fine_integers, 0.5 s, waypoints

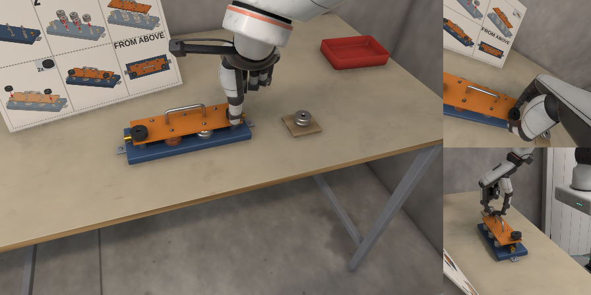R 625 141 73, -2 1 -100, 94 -34 -2, 17, tips 22 40 176, 21 91 178, 10 64 89, -14 61 79, -31 60 72. Camera 139 359 507, 65 -25 -72, -36 -93 0
62506,14146,7339,-25582,-17918,174,1653,2172,3977,17646,2137,9087,17811,951,6433,8869,-1404,6080,7938,-3131,5963,7215

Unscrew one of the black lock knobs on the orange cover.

62499,14136,7353,-25558,-17919,190,2290,2148,3476,17700,2128,9624,17833,948,6438,9020,-1429,6080,7942,-3106,5911,7317
